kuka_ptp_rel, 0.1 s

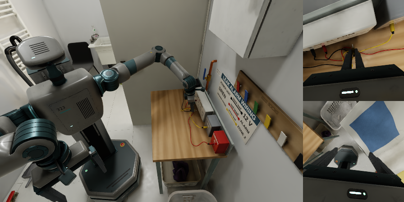R joints 115 30 -89 108 -65 95 -100, 512 -101 349, 0 0 -100, 0 -100 0, 128. L joints 71 99 -87 109 77 -69 56, 399 678 61, 12 15 -98, 67 -74 -2, 12. Torso joints 622. Base. Camera 816 -8 848, -60 44 -66, 65 76 -8

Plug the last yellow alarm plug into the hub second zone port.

L: PTP_REL {A1 -0.10, A2 -0.41, A3 0.04, A4 -1.13, A5 0.35, A6 0.09, A7 0.87}
L: GRIP(0.0)
